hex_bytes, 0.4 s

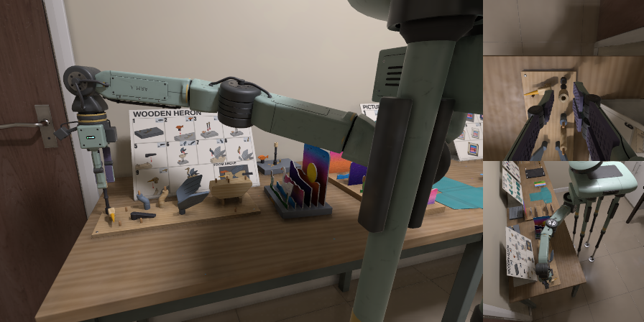R -364 251 620, 0 100 0, -28 0 96, 28. Base. Camera 364, 0 31 95, 100 -1 0

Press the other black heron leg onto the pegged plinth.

8017FC889800800800C33800800800
